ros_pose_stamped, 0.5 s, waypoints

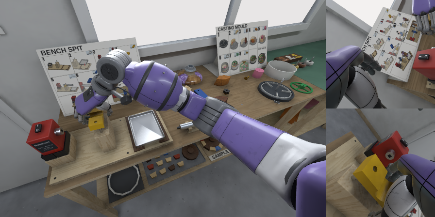R 537 66 134, 32 -2 -95, -5 100 -3, 56, tips 15 13 124, 21 86 125, 4 81 125, -12 81 121. L 515 331 252, 41 9 -91, -71 65 -26, 89, tips 15 5 124, 21 -98 126, 4 -99 125, -13 -99 122. Base. Head -22 45. Camera 162 -30 493, 65 -26 -71, -37 -93 0
right_pose: {position: {x: 0.5374, y: 0.0660, z: 0.1339}, orientation: {x: -0.027, y: 0.987, z: -0.013, w: 0.160}}
right_gripper: {position: 0.0559}
right_thumb: {thumb_x: 0.0146, thumb_y: 0.0126, thumb_z: 0.1240}
right_index: {index_x: 0.0215, index_y: 0.0859, index_z: 0.1252}
right_middle: {middle_x: 0.0039, middle_y: 0.0811, middle_z: 0.1252}
right_ring: {ring_x: -0.0123, ring_y: 0.0814, ring_z: 0.1213}
left_pose: {position: {x: 0.5148, y: 0.3305, z: 0.2519}, orientation: {x: -0.413, y: 0.885, z: -0.047, w: 0.211}}
left_gripper: {position: 0.0888}
left_thumb: {thumb_x: 0.0155, thumb_y: 0.0053, thumb_z: 0.1242}
left_index: {index_x: 0.0214, index_y: -0.0984, index_z: 0.1256}
left_middle: {middle_x: 0.0036, middle_y: -0.0986, middle_z: 0.1249}
left_ring: {ring_x: -0.0130, ring_y: -0.0993, ring_z: 0.1219}
base: {forward: 0.0000, left: 0.0000, turn_left: 0.000}
head: {pan: -0.377, tilt: 0.792}

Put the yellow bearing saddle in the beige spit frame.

right_pose: {position: {x: 0.5370, y: 0.0660, z: 0.1613}, orientation: {x: -0.003, y: 0.993, z: 0.001, w: 0.114}}
right_gripper: {position: 0.0545}
right_thumb: {thumb_x: 0.0149, thumb_y: 0.0127, thumb_z: 0.1241}
right_index: {index_x: 0.0214, index_y: 0.0811, index_z: 0.1251}
right_middle: {middle_x: 0.0039, middle_y: 0.0812, middle_z: 0.1252}
left_pose: {position: {x: 0.5150, y: 0.3307, z: 0.2516}, orientation: {x: -0.413, y: 0.885, z: -0.047, w: 0.211}}
left_gripper: {position: 0.0895}
left_index: {index_x: 0.0205, index_y: -0.0988, index_z: 0.1250}
left_ring: {ring_x: -0.0130, ring_y: -0.0991, ring_z: 0.1219}
base: {forward: 0.0000, left: -0.0001, turn_left: 0.000}
